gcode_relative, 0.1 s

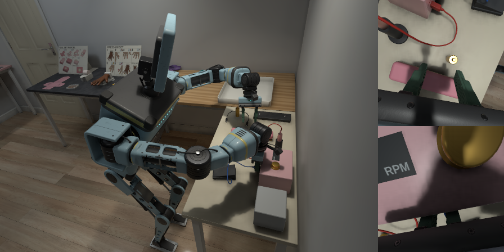R 595 24 841, 0 0 -100, 1 -100 0, 14. L 522 242 952, 6 -34 -94, -98 -18 0, 50. Base. Camera 643 -762 1649, -35 74 -58, 93 35 -11

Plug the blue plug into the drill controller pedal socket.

T1 G91 G1 X0.0 Y0.0 Z0.0 A0.0 B0.0 C0.0 S28.1
